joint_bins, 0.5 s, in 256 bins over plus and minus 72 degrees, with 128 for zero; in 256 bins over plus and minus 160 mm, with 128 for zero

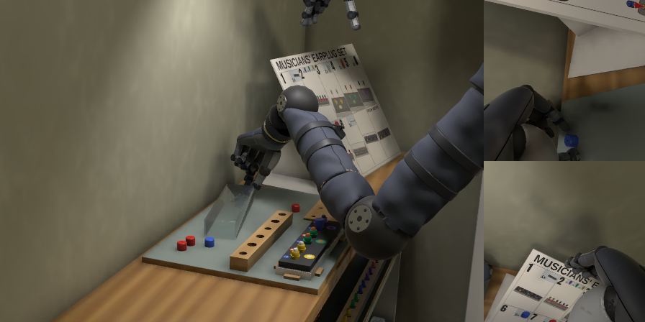R joints 106 9 -75 86 -112 99 -107, 550 46 344, 0 0 -100, 100 0 0, 96, tips 15 -12 123, 21 106 124, 4 106 125, -13 107 122, -28 104 102. L joints 29 22 -23 100 -160 75 166, 613 195 26, 23 26 -94, -83 56 -5, 12, tips 15 -28 124, 15 -66 126, 6 -44 74, -9 -40 66, -21 -39 60. Torso joints 664. Camera -274 1198 446, 65 -71 -27, -74 -68 3

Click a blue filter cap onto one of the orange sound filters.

128 128 128 128 128 128 128 255 128 128 128 128 128 128 128 128 128 128 128 128 128 128 128 128 128 128 128 128 128 128 0 128 122 128 129 137 128 128 128 128 128 128 128 128 128 128 128
